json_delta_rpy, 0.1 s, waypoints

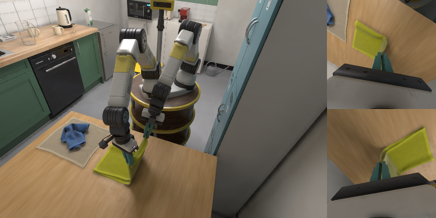R 587 -470 192, 11 12 -99, -87 -46 -15, 7. L 467 -343 192, 7 -30 -95, 51 83 -23, 7. Camera 1045 -583 873, -68 39 -62, 44 90 8

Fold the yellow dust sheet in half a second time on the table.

{"right": {"position": {"x": 0.0, "y": 0.6, "z": 0.1}, "rotation": {"roll": -0.2, "pitch": 0.2, "yaw": 0.0}, "grip": 0.04}, "left": {"position": {"x": -0.8, "y": 0.1, "z": -0.7}, "rotation": {"roll": 0.3, "pitch": -0.3, "yaw": 0.1}, "grip": 0.05}}
